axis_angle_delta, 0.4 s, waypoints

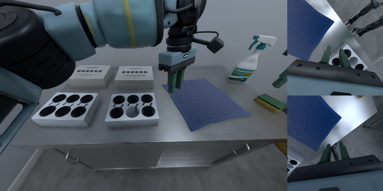R 423 -432 212, -1 0 -100, -45 -89 1, 27. L 466 -118 175, -15 -11 -98, -59 81 0, 27. Camera 207 -2 385, 72 -2 -69, -2 -100 0

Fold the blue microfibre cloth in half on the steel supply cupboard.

right position: 6.9 -1.3 -2.9; rotation: 0.00 -0.01 -1.00 17.5
left position: 3.1 -2.5 -2.2; rotation: -0.23 0.19 0.95 25.1
